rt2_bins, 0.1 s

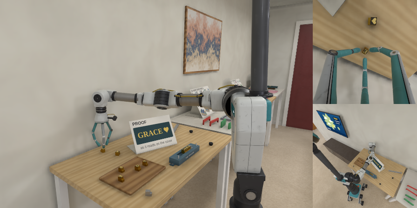R 769 -253 47, 0 0 -100, 40 91 0, 34, tips 0 -23 199, 20 12 199, -21 12 200. Base. Camera 160 769 544, 26 -94 -21, -96 -26 0

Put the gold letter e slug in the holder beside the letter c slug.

0 127 127 125 128 128 125 205 128 128 128 128 128 128 128 128 128 128 128 128
